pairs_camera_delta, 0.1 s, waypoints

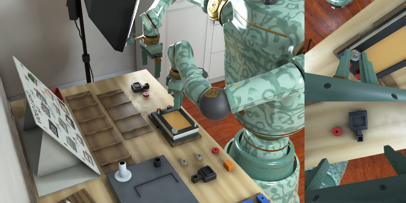R -6 -138 1471, -1 82 57, -44 -51 74, 108. L 97 9 1321, 0 82 57, -38 52 -76, 18. Base. Camera 825, -1 -82 -57

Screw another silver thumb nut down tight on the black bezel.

R: position x=+0 y=+0 z=+0 rotation rx=-0.3 ry=+0.6 rz=+0.0 | L: position x=+0 y=-1 z=+0 rotation rx=-0.1 ry=-0.5 rz=-0.3 grip=+16 | base forward=+0 left=+0 turn_left=+0.0
